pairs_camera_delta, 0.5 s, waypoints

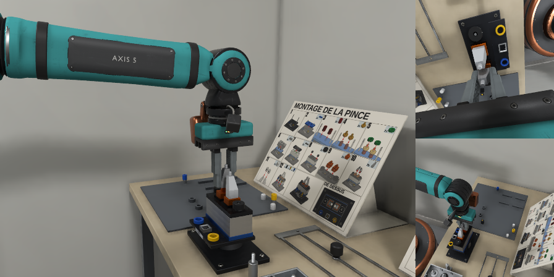R 34 87 704, 1 98 19, -92 8 -37, 19. Camera 364, -1 -98 -19

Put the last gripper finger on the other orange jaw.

position x=+0 y=+10 z=+2 rotation rx=+0.1 ry=+0.0 rz=-0.2 grip=-19
